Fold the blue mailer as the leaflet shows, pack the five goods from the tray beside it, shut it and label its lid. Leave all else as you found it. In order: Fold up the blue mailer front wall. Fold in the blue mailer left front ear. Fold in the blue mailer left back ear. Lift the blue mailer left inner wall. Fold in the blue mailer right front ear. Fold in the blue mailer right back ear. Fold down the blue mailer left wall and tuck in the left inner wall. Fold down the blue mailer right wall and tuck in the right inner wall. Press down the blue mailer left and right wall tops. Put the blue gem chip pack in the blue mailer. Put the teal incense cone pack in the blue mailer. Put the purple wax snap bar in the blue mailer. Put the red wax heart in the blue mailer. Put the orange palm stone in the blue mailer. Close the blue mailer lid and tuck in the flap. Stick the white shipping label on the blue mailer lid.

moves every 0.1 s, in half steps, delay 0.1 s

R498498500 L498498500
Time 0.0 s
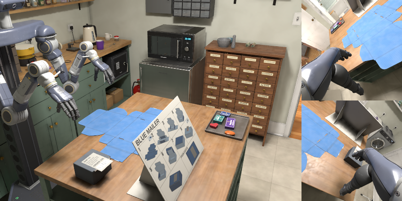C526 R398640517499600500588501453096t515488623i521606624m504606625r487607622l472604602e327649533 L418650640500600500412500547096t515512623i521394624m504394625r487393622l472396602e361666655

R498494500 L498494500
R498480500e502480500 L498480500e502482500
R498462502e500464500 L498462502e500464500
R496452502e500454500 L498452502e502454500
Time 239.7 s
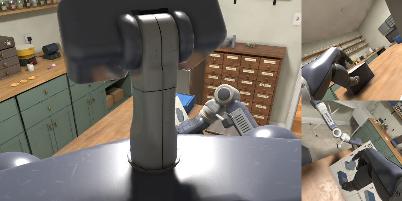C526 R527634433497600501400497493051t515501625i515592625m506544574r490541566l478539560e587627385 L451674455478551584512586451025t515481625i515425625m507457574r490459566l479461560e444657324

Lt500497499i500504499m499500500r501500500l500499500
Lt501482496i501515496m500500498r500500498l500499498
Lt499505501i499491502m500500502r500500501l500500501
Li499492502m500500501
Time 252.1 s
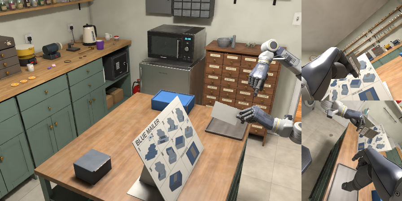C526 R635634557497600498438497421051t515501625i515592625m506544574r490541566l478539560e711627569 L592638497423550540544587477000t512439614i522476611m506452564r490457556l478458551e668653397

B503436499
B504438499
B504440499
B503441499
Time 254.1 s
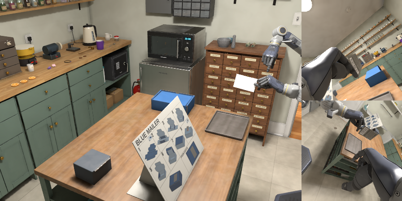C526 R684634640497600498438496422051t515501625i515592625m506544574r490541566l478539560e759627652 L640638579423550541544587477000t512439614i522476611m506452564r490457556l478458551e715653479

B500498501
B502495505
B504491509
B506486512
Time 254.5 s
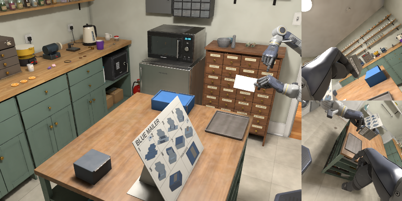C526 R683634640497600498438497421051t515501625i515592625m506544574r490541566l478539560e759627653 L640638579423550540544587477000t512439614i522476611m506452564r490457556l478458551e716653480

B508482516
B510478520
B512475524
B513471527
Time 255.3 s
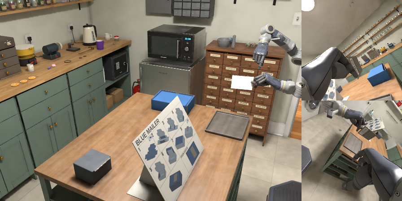C526 R672634653497600498450497414051t515501625i515592625m506544574r490541566l478539560e745627676 L638638587418550529547587484000t512439614i522476611m506452564r490457556l478458551e727653499

B522454543
B524451546
B525448549
B527446551
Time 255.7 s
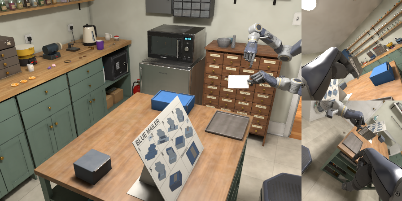C526 R660634663498600497462497408051t515501625i515592625m506544574r490541566l478539560e730627696 L635638593415550518549587490000t512439614i522476611m506452564r490457556l478458551e735653518

B528444553
B529442556
B530440558
B531438559
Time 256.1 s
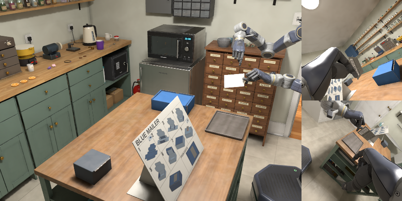C526 R643634674498600497477497403051t515501625i515592625m506544574r490541566l478539560e707627717 L630638601413550504550587498000t512439614i522476611m506452564r490457556l478458551e741653543

B531437560
B532436561
B533435562
B533434563
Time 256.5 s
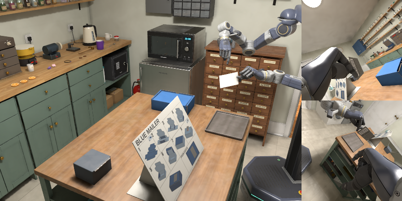C526 R623634682499600497495497400051t515501625i515592625m506544574r490541566l478539560e677627736 L623638608414550488549587507000t512439614i522476611m506452564r490457556l478458551e742653571

B534433564
B534433564
B534433564
B533434563
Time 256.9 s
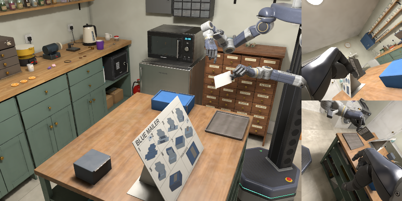C526 R599634687500600496515497401051t515501625i515592625m506544574r490541566l478539560e643627750 L614638614418550472547587516000t512439614i522476611m506452564r490457556l478458551e739653601

B533434563
B533435562
B532436561
B531438560
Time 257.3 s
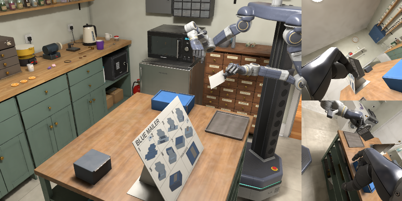C526 R576634687500600496534497406051t515501625i515592625m506544574r490541566l478539560e606627757 L605638618425550457543587525000t512439614i522476611m506452564r490457556l478458551e729653629

B531439559
B530440557
B529442555
B527445553
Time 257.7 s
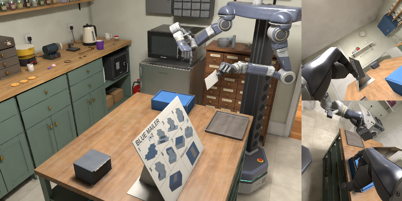C526 R552634682501600497552497415051t515501625i515592625m506544574r490541566l478539560e564627757 L594638620435550442537587533000t512439614i522476611m506452564r490457556l478458551e712653659

B526447550
B524449548
B523452545
B522455543
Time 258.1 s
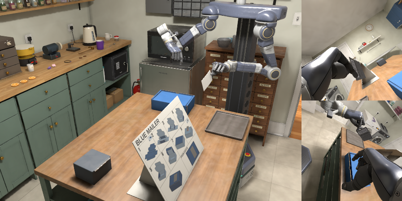C526 R535634675502600497564496423051t515501625i515592625m506544574r490541566l478539560e536627751 L586638621445550433532587538000t512439614i522476611m506452564r490457556l478458551e697653676

B520458540
B518462536
B517465533
B515468530
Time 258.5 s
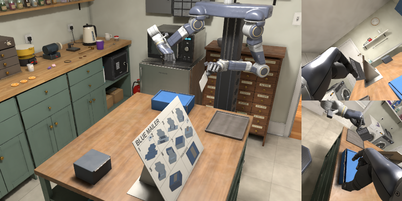C526 R523634668502600497573496431051t515501625i515592625m506544574r490541566l478539560e516627744 L579638620453550427527587542000t512439614i522476611m506452564r490457556l478458551e684653688

B513472526
Lt506489494i500503498r500500499 B511476522
Lt505495499i499497503m500501499r500499498l500500499 B509480519
Lt504502503i498491507 B507484515
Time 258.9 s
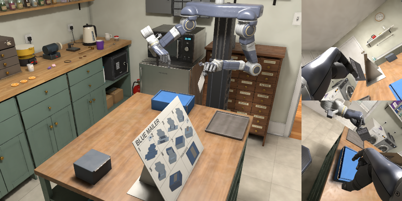C526 R515634663502600497578496437051t515501625i515592625m506544574r490541566l478539560e503627738 L575638619459550424524587544000t512439615i522475612m506451564r490457556l478458551e675653694

Lt505502502m501502499r500500499 B505488511
Lt504517508i496478511m501503500r500500501l501500501 B504492508
Lm501505502r500502505l501502504
Lm500505505r500502507l501502506
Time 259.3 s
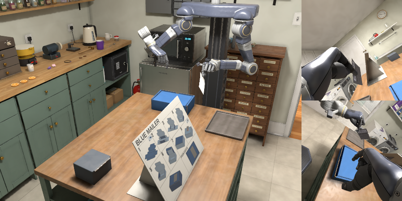C526 R512634661502600497580496440051t515501625i515592625m506544574r490541566l478539560e499627736 L574638619461550422522587544000t510445619i520466618m506453565r490457555l478458551e672653697

Lm500503506r500502507l501502506
Lm500501507r500501506l501501505
Lr500501504
Lm500500504
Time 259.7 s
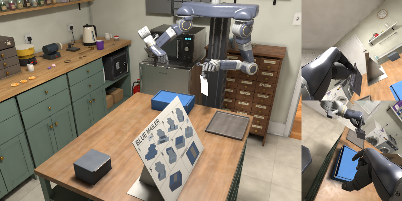C526 R513634660502600497580497440051t515501625i515592625m506544574r490541566l478539560e499627736 L574638618461550422522587544000t507451622i519463620m506456570r490459563l479460557e672653696

Ll500500501
Lr500500501
hold
hold
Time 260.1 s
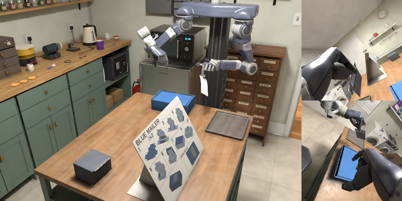C526 R512634660502600497580497440051t515501625i515592625m506544574r490541566l478539560e499627736 L574638618461550422522587544000t507451622i519462621m506456573r490460566l479461559e672653696

B500499501
B500494505
B501486512
B501476521
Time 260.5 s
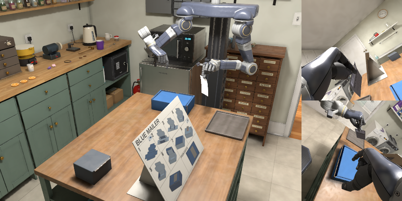C526 R512634660502600497580497441051t515501625i515592625m506544574r490541566l478539560e498627736 L574638619462550422521587545000t507451622i519462621m506456574r490460566l479461559e672653697

B502467529
B503459535
B503453540
B504448546
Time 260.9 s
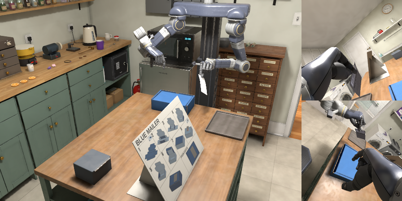C526 R505634658502600497585497448051t515501625i515592625m506544574r490541566l478539560e486627733 L571638623469550419517587547000t507451622i519462621m506456574r490460566l479461559e662653708

B505443550
B505439553
B505438555
B505437555
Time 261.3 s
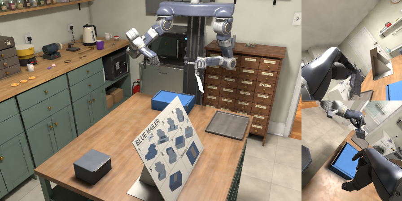C526 R494634653503600498593497464051t515501625i515592625m506544574r490541566l478539560e460627722 L565638629484550415509587549000t507451622i519462621m506456574r490460566l479461559e637653731

B505438554
B505440553
B505443550
B504448546
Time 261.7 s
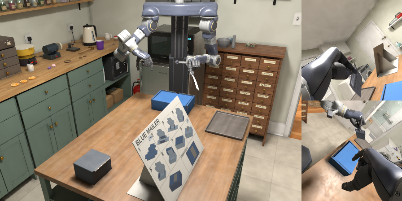C526 R484634646503600498598496480051t515501625i515592625m506544574r490541566l478539560e440627709 L558638635498550413501587550000t507451622i519462621m506456574r490460566l479461559e613653747

B503454540
B503461534
B502469527
B501477520
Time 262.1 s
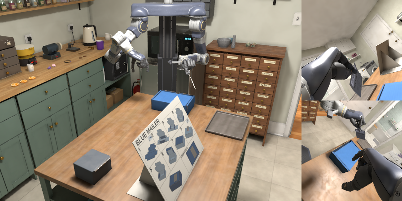C526 R479634641504600499599496489051t515501625i515592625m506544574r490541566l478539560e430627700 L553638637507550413496587550000t507451622i519462621m506456574r490460566l479461559e599653754

B500486513
hold
hold
hold
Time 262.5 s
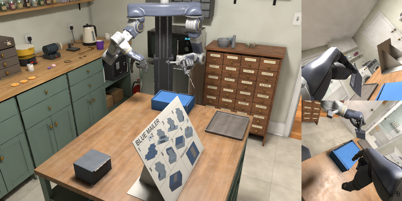C526 R477634640504600499600496492051t515501625i515592625m506544574r490541566l478539560e426627696 L552638638509550414495587549000t507451622i519462621m506456574r490460566l479461559e593653757

hold
hold
hold
hold
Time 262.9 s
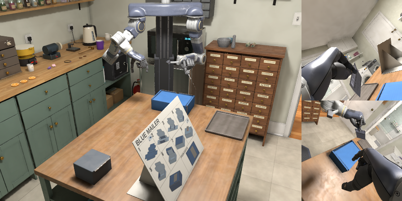C526 R478634640503600499600497492051t515501625i515592625m506544574r490541566l478539560e426627696 L552638638509550414495587549000t507451622i519462621m506456574r490460566l479461559e593653756

hold
hold
R508504498502504500500t500503500i500495500 L498502500500494514500
R514508492504506498500t500510500i500488500 L490504500498486528500
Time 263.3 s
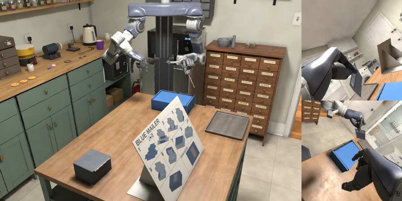C526 R478634640503600499600497492051t515501625i515592625m506544574r490541566l478539560e426627696 L552638638509550414493587549000t507451622i519462621m506456574r490460566l479461559e593653756

R516512490504506498500t500510500i500488500 L486504498497484534500
R516514490504508500500t500510500i500488500 L486504496497484534500
R516512490504508500500t500509500i500488500 L488504496499484532500
R516508492504506498500t500509500i500488500 L490502496499484532500
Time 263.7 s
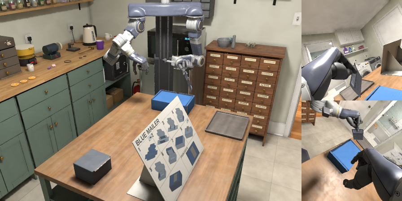C526 R482638637504600503599496486031t515514625i515575625m506544574r490541566l478539560e428628695 L549639636507551414463581545000t507452622i519462621m506456574r490460566l479461559e588656749

R516508492504508498500t500509500i500495500 L490502498497484534500
R516512490504508498500t500510500i500495500 L490502498497484534500
R516514490504508498500t501503499i501494499l501500499 L488504496499484532500
R518514490504508498500t502516496i503480495m500500498r500500498l501500498 L488504496499484532500
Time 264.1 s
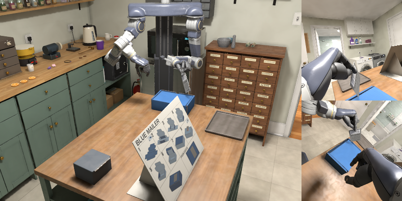C526 R485640635506600506598495481017t515523625i515568625m506544574r490541566l478539560e429629694 L547640635504550414441571539000t507452622i519461621m506456574r490460566l479461559e584657743

R520512490504506500500t500503499i500497499m500500501r500499500l501500500 L488504498497484532500
R518512490504506500500t501516496i501489496m500500498r500500498l500500499 L488504500497484534500
R516510490502508498500t499496502i498510503m500500501r500500501l500500501 L488502500499484534500
R516510490504508498500 L490502498499484532500
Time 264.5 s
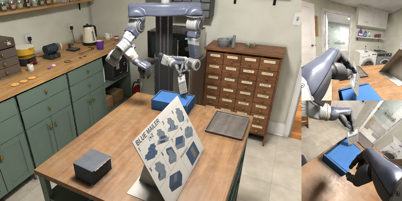C526 R489643632507599509597495475000t516535622i516556623m506544573r490540565l479539559e432630692 L543641634502550413419552528000t507452622i519461621m506456574r490460566l479461559e576657734

R516510490504508498500 L490502498499484532500
R516508490504508498500 L488504496499484534500
R516510490504506500500 L488504496497484534500
R518510490504506500500 L490504496497484532500
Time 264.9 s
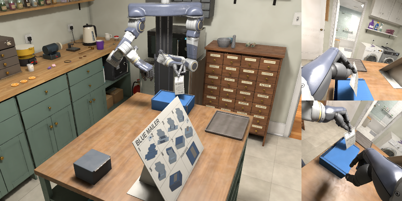C526 R492646629509599512595495469012t515528625i515565626m506544574r490540566l479539560e434630691 L540642633500549413406530517000t507452622i519461621m506456574r490460566l479461559e570657727

R518512490504508498500 L490504498499484532500
R518512492504508498500 L490504498499484534500
R518510492502508498500 L490502498497484534500
R516510492502508500500 L490502498497486532500
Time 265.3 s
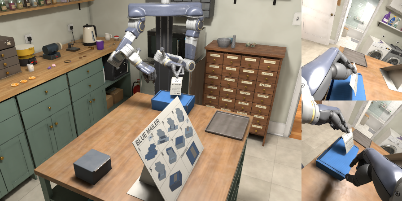C526 R496648627511598515593495464012t515528625i515565626m506544574r490540566l479539560e436631690 L538643632499548412400505504000t507452622i519461621m506456574r490460566l479461559e564655722

R516512492504508500500 L490502498499486532500
R516512492504506498500 L492502498499486530500
R510506496 L496500498500490520500
R504500500500502500500
